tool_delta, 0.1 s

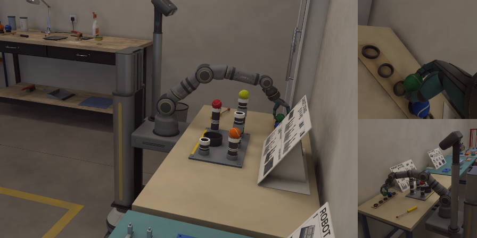R 571 630 1746, 0 100 0, 99 0 -14, 42, tips 13 10 104, 18 66 105, 3 65 105. Base. Camera 701, 2 36 93, 100 -5 0

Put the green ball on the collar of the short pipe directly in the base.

R466500450500500512485t501518497i500488498m500493499
